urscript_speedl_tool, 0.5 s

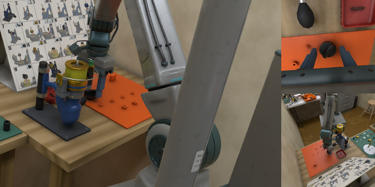R -55 527 1103, 0 100 0, -79 0 61, 56. Camera 564, 8 42 90, 98 -19 0

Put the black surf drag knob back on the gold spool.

speedl(in_tool([0.000, 0.000, 0.019, 0.00, 0.00, -0.01]), a=5)
rq_move(125)
